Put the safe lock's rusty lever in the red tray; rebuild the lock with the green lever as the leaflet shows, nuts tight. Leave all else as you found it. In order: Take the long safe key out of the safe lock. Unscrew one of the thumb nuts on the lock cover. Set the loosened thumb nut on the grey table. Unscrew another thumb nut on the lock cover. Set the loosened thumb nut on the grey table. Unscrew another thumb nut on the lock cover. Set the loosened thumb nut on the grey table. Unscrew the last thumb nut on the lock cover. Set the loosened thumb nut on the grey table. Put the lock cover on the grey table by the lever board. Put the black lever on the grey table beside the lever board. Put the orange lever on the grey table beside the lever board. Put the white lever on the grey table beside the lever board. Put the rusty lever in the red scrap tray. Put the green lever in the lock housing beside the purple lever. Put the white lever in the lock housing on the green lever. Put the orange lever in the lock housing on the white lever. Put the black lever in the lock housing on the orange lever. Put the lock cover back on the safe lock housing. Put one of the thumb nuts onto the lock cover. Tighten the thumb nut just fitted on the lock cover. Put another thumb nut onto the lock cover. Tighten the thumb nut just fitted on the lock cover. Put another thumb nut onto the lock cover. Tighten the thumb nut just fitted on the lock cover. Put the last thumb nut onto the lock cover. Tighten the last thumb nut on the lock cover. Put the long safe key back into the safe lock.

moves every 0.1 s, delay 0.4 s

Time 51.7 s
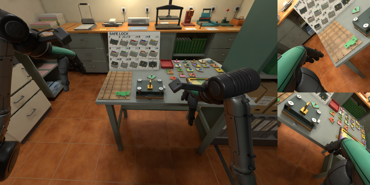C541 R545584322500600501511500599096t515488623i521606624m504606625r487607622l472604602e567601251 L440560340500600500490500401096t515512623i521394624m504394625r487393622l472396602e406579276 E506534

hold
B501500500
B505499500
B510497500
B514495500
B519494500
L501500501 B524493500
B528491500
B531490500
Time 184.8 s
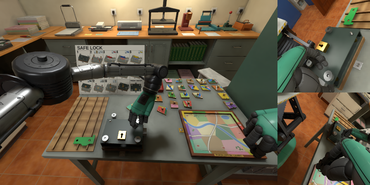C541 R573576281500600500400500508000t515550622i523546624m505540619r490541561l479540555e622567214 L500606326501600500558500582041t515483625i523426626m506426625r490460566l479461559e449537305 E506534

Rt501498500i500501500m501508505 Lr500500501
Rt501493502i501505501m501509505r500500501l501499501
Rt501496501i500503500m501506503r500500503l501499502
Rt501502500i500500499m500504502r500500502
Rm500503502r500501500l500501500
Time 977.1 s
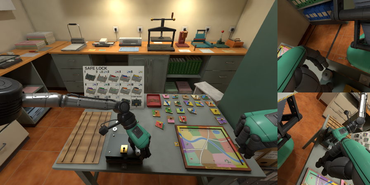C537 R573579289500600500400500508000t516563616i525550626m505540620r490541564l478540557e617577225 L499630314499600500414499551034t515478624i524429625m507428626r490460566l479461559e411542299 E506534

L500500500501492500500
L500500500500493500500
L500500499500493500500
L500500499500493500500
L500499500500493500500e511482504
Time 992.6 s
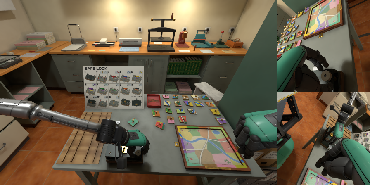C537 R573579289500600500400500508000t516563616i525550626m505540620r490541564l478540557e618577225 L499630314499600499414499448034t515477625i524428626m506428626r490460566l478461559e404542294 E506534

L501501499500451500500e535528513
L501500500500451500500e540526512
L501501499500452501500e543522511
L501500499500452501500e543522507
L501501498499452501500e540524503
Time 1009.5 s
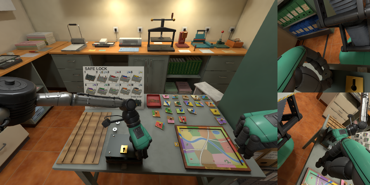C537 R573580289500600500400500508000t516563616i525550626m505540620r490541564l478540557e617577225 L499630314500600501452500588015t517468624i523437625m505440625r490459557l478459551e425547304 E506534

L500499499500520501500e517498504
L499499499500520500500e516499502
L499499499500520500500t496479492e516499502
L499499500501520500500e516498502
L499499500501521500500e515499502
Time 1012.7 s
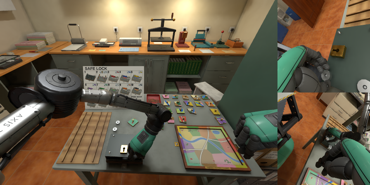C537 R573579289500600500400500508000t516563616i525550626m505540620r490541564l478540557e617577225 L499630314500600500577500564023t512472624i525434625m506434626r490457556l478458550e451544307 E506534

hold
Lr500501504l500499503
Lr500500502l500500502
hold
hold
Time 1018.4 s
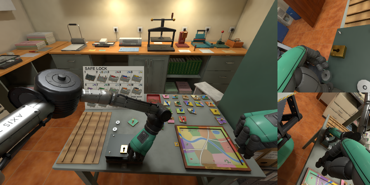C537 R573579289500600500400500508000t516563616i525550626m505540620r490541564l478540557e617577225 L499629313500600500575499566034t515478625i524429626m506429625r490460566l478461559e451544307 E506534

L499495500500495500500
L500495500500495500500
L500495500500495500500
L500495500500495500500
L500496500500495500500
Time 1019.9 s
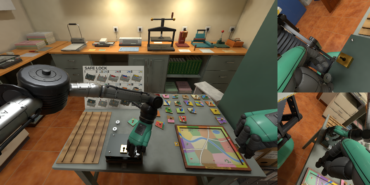C537 R573579289500600500400500508000t516563616i525550626m505540620r490541564l478540557e618577225 L496623317500600501547499588036t515478625i524428626m506428625r490460566l478461559e443541307 E506534

L490498511500485500500e489498499
L491498510500485500500
L491498510500485500500
L490498510500486500500
L489498511500486500500
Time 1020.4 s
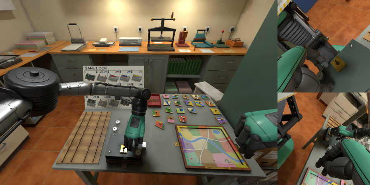C537 R573579289500600500400500508000t516563616i525550626m505540620r490541564l478540557e618577225 L492622323500600501521499598036t515478625i524428626m506428625r490460566l478461559e436542307 E506534

L490498511500485499500
L490498511500485499500
L490497511500486500500e489497497
L491497511500486500500e490497497
L490499512500485500500e490499497
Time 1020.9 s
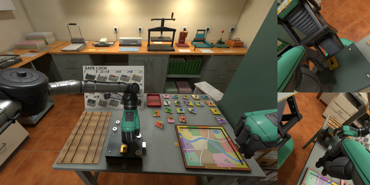C537 R573579289500600500400500508000t516563616i525550626m505540620r490541564l478540557e618577225 L486621328500600501494499600036t515478625i524428626m506428625r490460566l478461559e429542305 E506534

L490501512500484500500
L489503513500484500500
L488504514500484500500
L488505515500484500500
L488504515500483500500
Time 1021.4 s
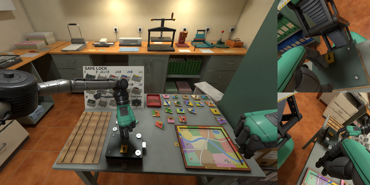C537 R573579289500600500400500508000t516563616i525550626m505540620r490541564l478540557e617577225 L481621335500600501467500595036t515478625i524428626m506428625r490460566l478461559e424542304 E506534

L488504515501483500500
L487504516501483500500e492501497
L487505515500484500500e493501497
L487505515500484500500e493502497
L488505515500483500500e493503497
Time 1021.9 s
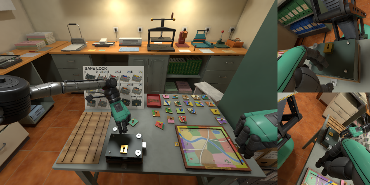C537 R573579289500600500400500508000t516563616i525550626m505540620r490541564l478540557e617577225 L475623343500600500440500580036t515478625i524428626m506428625r490460566l478461559e419545302 E506534

L489503516501483500500
L489504515501484500500
L489505514500484499500
L493506510500485499500
L496509506500486500500
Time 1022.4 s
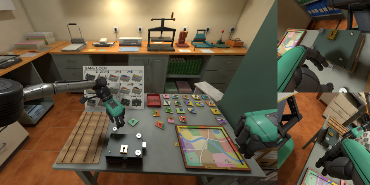C537 R573579289500600500400500508000t516563616i525550626m505540620r490541564l478540557e618577225 L468625351500600500419499558036t515478625i524428626m506428625r490460566l478461559e416546300 E506534

L498512502500487500500
L499513500501488500500
L499513499501488500500
L500513499500488500500e493501496
L500512500500488500500e495500497
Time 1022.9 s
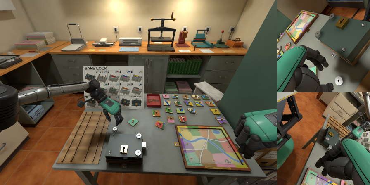C537 R573579289500600500400500508000t516563616i525550626m505540620r490541564l478540557e618577225 L465630356500600500406500535036t515479625i524428626m506428625r490460566l478461559e412548298 E506534

L500511501501489500500
L500511499500492500500
L500511499500496500500
L500510500
L500511500
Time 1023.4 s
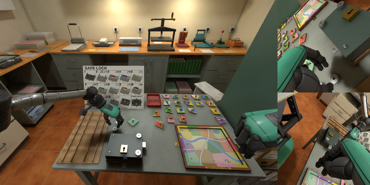C537 R573579289500600500400500508000t516563616i525550626m505540620r490541564l478540557e617577225 L465636356500600500401500514036t515479625i524428626m506428625r490460566l478461559e409550296 E506534

L501511500
L501510500
L500506500
hold
hold
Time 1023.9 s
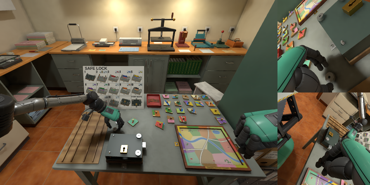C537 R573579289500600500400500508000t516563616i525550626m505540620r490541564l478540557e617577225 L465642355500600500401500510036t515479625i524428626m506428625r490460566l478461559e410553296 E506534

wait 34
L500502501t500499500i500501500m500501500
L499504501
hold
hold
hold
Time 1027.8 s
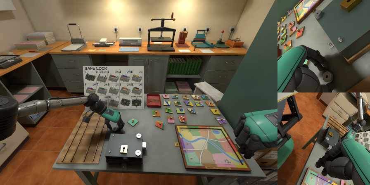C537 R573579289500600500400500508000t516563616i525550626m505540620r490541564l478540557e617577225 L465644356500600500401500510036t515478625i524428626m506428625r490460566l478461559e411554296 E506534

Lt500499500i500501500
Lt500495499i500503499m500503499r500500499
L501500500t500497500i500503500m500503500r501500500
Lt500495500i500505500m500505500
L500500500m500504500r500500501
Lt500496500i500505500m500505500
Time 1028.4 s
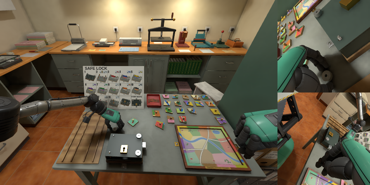C537 R573579289500600500400500508000t516563616i525550626m505540620r490541564l478540557e617577225 L464645356500600500401500510032t515476624i524430625m506429625r490460566l478461559e411555296 E506534

Lt500496500i500505500m500505500
Lt500496500i500505500m500505500
Lt500499500i500501500m500501500
Lt500494498i500502499m500502499r500500499l500500499
Lt501489497i499504498m500504498r500500497l500500497
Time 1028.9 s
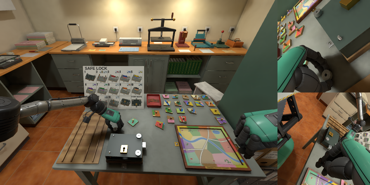C537 R573579289500600500400500508000t516563616i525550626m505540620r490541564l478540557e618577225 L465645356500600500401500510020t515471625i524437626m506436625r490460566l478461559e411555296 E506534

Lt501488496i499505498l501500497
Lt501489497m500505498r500500497
Lt501489497i499506499m500506498r500500497l501499498
L501498500r500500497l501499498
L501496500r500500497l500500498
L500493500i499506498r500500497l500500498
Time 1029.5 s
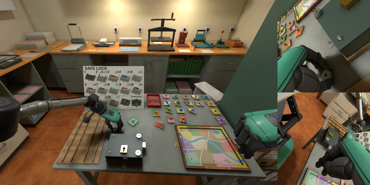C537 R573579289500600500400500508000t516563616i525550626m505540620r490541564l478540557e618577225 L465645356500600500401500510017t515469624i524438625m506437625r490460564l479461557e411555296 E506534

L500492500500499500500
L500493500500497500500r500499497l500499498
L500493499500494500500
L499492500500492500500e491490497
L499491500500490499500m499506497r500499499l500499499e490489496
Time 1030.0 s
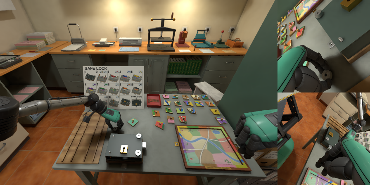C537 R573579289500600500400500508000t516563616i525550626m505540620r490541564l478540557e617577225 L465643356500600501401500510017t515469624i524438626m507437625r490460559l479460554e410554296 E506534

L499491500500488500500
L499491500500487500500
L499491500500487500500m500506498r499499499
L500491499500488500500
L500490500500488500500
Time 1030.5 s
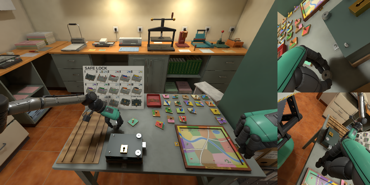C537 R573579289500600500400500508000t516563616i525550626m505540620r490541564l478540557e617577225 L464639356500600500400500496017t515470624i524438625m506437625r490459557l478458551e405549294 E506534

L501491500500488500500
L500491500500488500500
L500490499500488500500
L500490500500488500500
L500491500500488500500e495490496
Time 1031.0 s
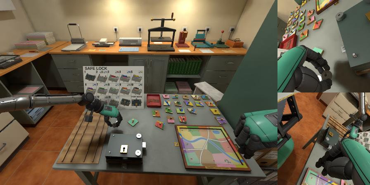C537 R573579289500600500400500508000t516563616i525550626m505540620r490541564l478540557e618577225 L464635356500600500404500473017t515470624i524438625m506437625r490458556l478458551e401544292 E506534

L500491500500488500500e494492495
L499491499500487500500e495490496
L499491499500487500500e497488497
L500490500500488500500e498489498
L501490500500488500500e499488498
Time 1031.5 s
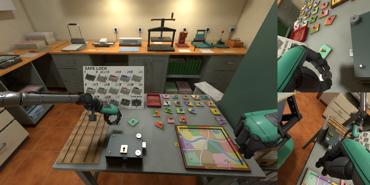C537 R573579289500600500400500508000t516563616i525550626m505540620r490541564l478540557e617577225 L464630356500600500412500453017t515470624i524438625m506437625r490458556l478458551e398538290 E506534

L500493499499488500500e499491498
L501491499500487500500e498492497
L501497495500486500500e495501496
L502498495500486500500e493508494
L501498495500485500500e491513492
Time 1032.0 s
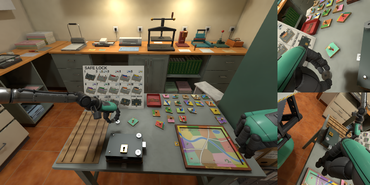C537 R573579289500600500400500508000t516563616i525550626m505540620r490541564l478540557e617577225 L464625355500600500425500434017t515470624i524438625m506437625r490458556l478458551e397532288 E506534

R500498500500500500500 L501495496500485500500e492513492
L500501493500485500500e493515494
L501498494500486500500
L502498495500486500500
L502497496500488500500
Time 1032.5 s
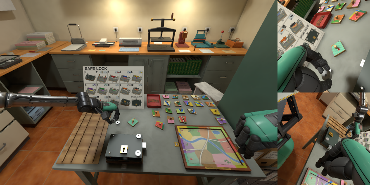C537 R573580289500600500400500508000t516563616i525550626m505540620r490541564l478540557e617578225 L465624354500600500444500417017t515470624i524438625m506437625r490458556l478458551e393537285 E506534

hold
L500500498500498500500
hold
L500500500
hold
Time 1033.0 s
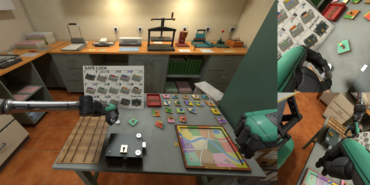C537 R573579289500600500400500508000t516563616i525550626m505540620r490541564l478540557e617577225 L465622350500600500465500406017t515470624i524438625m506437625r490458556l478458551e392539284 E506534

L500499498500495500500
R500499500 L500498495500490500500
L501498494500487500500
L501498494500486500500
L502498494500485500500
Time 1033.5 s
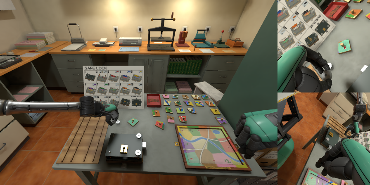C537 R573579289500600500400500508000t516563616i525550626m505540620r490541564l478540557e618577225 L465622350500600500466500406017t515470624i524438625m506437625r490458556l478458551e392539284 E506534

L502498494500485500500
L502499494500486500500
L501499495500486500500
L501499495500486501500
L502499494500487501500e508499508
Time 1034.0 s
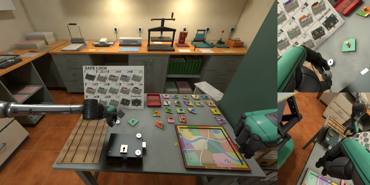C537 R573579289500600500400500508000t516563616i525550626m505540620r490541564l478540557e618577226 L466622347500600500491500400017t515470624i524438625m506437625r490458556l478458551e393541285 E506534

L501500494500488500500e508499507
L501500494500488500500
L501501494500487500500
L501501494500487500500
R500500500 L501500494499488500500
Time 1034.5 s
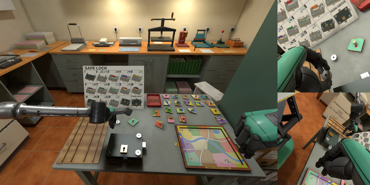C537 R573579289500600500400500508000t516563616i525550626m505540620r490541564l478540557e618577226 L466621344500600500516500401017t515470624i524438625m506437625r490458556l478458551e397542288 E506534

L501500494499488500500
L501500494500488500500
L501500495500488501500
L501501495500488501500
L501501495500488500500e510501507
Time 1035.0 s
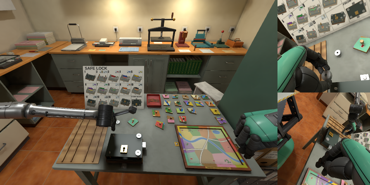C537 R573579289500600500400500508000t516563616i525550626m505540620r490541564l478540557e618577225 L467622341501600500538500407017t515470624i524438625m506437625r490458556l478458551e401544291 E506534

L501501495500488500500
L501500495500487500500t500489497r500499500
L501500495500487500500
L501500495499488500500
L501501495499490500500
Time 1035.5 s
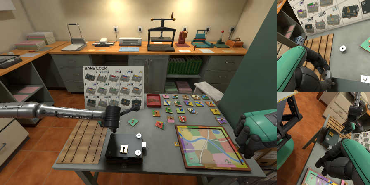C537 R573579289500600500400500508000t516563616i525550626m505540620r490541564l478540557e618577226 L467622338500600500558500418017t515470624i524438625m506437625r490458556l478458551e405545295 E506534

L500501496500492500500
L500503498500495500500
L500505498
L500507499500499500500
L500507500
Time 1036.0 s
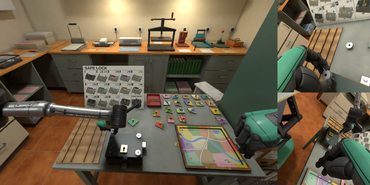C537 R573579289500600500400500508000t516563616i525550626m505540620r490541564l478540557e618577226 L468622335500600500573500432017t515469624i524438625m506437625r490457556l478458551e409548297 E506534

hold
L500501500
hold
hold
hold
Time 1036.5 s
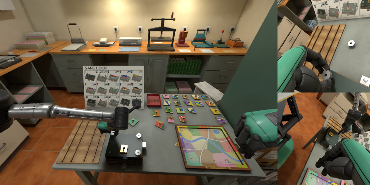C537 R573579289500600500400500508000t516563616i525550626m505540620r490541564l478540557e618577226 L468625335500600500576500435017t515469624i524438625m506437625r490457556l478458551e410550297 E506534

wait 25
L499500500t502490497i499506498
L499501501
L499502501
L500502500
L500502500
L500502500
L500502500
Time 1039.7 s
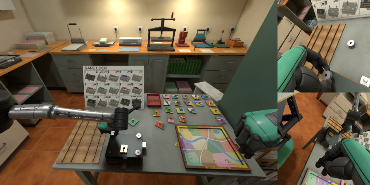C537 R573579289500600500400500508000t516563616i525550626m505540620r490541564l478540557e618577226 L468626335500600500576500435017t516470624i524439625m506438625r490457556l478458551e410550297 E506534

hold
L500501500
L500502500
L500502499
L500502499
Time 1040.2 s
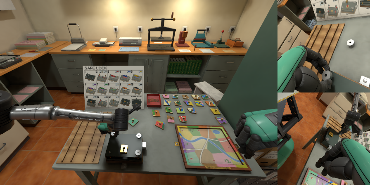C537 R573579289500600500400500508000t516563616i525550626m505540620r490541564l478540557e618577226 L468627335500600500576500435017t516470624i524439625m506438625r490457556l478458551e410550297 E506534

L500502500
L500502501t500489498
L500502500
hold
hold
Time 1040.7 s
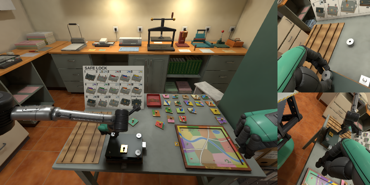C537 R573579289500600500400500508000t516563616i525550626m505540620r490541564l478540557e618577226 L468628335500600500576500435017t516470624i524439625m506438625r490457556l478458551e410551297 E506534

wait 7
L500501500500508500500e497495499
L500501500500516500500e491492496
L500500500500525500500e484491492
L500501500500532500500e479490488
L500501500500536500500e476489484
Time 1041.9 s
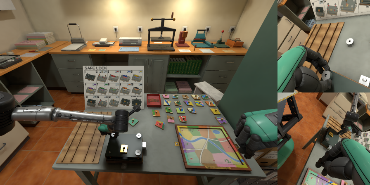C537 R573579289500600500400500508000t516563616i525550626m505540620r490541564l478540557e618577226 L468629335500600500575500434017t515470625i524439625m506438625r490457556l478458551e410550297 E506534

L500500500500537500500e475489482
L500501500501537500500e476491481
L500501500501536500500e477492481
L500501500500536499500e480491481
L499501500500536499500e483491483
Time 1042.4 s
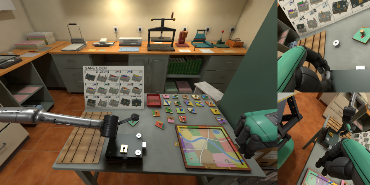C537 R573579289500600500400500508000t516563616i525550626m505540620r490541564l478540557e617577226 L468630336500600499532500405017t515470625i524439625m506438625r490457556l478458551e399545290 E506534

L499501500500536500500t501488497i499504499e487493485
L499502500499536500500e491496489
L499501500499535500500e495494494
L500502500500534499500
L500501500500530499500
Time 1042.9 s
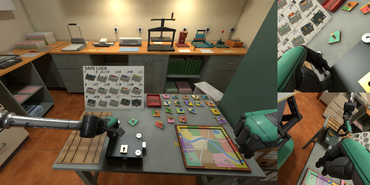C537 R573579289500600500400500508000t516563616i525550626m505540620r490541564l478540557e618577226 L468629336500600500466500406017t515470625i524439625m506438625r490457556l478458551e390540281 E506534

L500501501500525500500e508486509
L500501501500522500500e504503504
L500502501499524500500t498488496e499517499
L499502501499528500500
L500502500499532500500
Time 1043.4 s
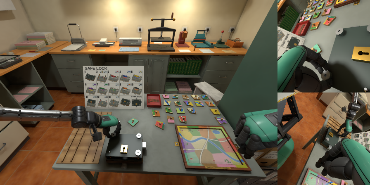C537 R573579289500600500400500508000t516563616i525550626m505540620r490541564l478540557e618577226 L468629336500600501419500442017t516470625i523439625m506438625r490457556l478458551e391534282 E506534

L500501500499535500500
L501501501499537500500
L501501500499537499500t497489497e520510518
L501501500499537500500e523507520
L501501501499537500500e526507521
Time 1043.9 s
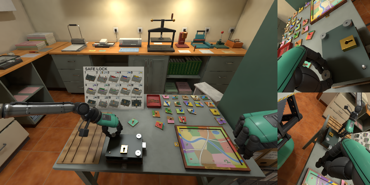C537 R573580289500600500400500508000t516563616i525550626m505540620r490541564l478540557e617578226 L468630337499600501401499488017t517470624i523438625m506438625r490457556l478458551e392544284 E506534

L501501501499537500500e528506520
L501501500499537501500e529505519
L501501500500537501500e530504518
L501501501499537501500e531503517
L501501501499537501500e531502515
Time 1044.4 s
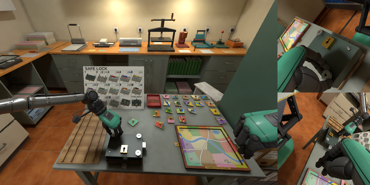C537 R573579289500600500400500508000t516563616i525550626m505540620r490541564l478540557e618577226 L468630336501600501415500552017t516470624i523438625m506438625r490457556l478458551e404547294 E506534

L501501500499537501500t496489497e530502513
L501501500500537501500e528500511
L501501500500537501500e526499509
L501501500500537501500e524498508
L502501500500537501500e521497507
